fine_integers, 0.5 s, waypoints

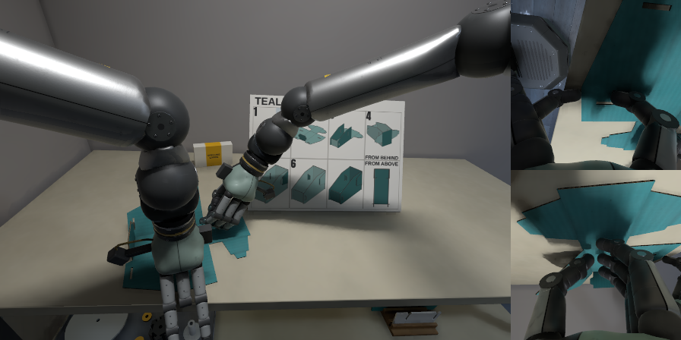R 557 94 32, -2 58 -82, -100 -4 0, 3, tips 0 -11 145, 23 9 147, 0 10 147, -23 10 147. L 434 166 1, 5 0 -100, 100 3 5, 36, tips 0 28 129, 23 -102 130, 0 -26 130, -23 -103 129. Base. Camera 149 141 409, 81 -28 -52, -30 -95 6
55702,9434,3220,-19141,18301,6037,310,0,-1120,14510,2303,935,14662,0,960,14658,-2303,961,14658,43395,16579,107,21605,22339,587,3606,0,2793,12884,2303,-10181,12995,0,-2583,12999,-2303,-10261,12892,0,0,0

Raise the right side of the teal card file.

55615,9392,2200,-19138,18299,6029,302,0,-1107,14514,2303,1733,14961,0,922,14653,-2303,922,14653,43755,16574,-50,21604,22342,577,3668,0,2727,12817,2303,-10393,12788,0,-2609,13118,-2303,-10233,12880,5,-18,-3
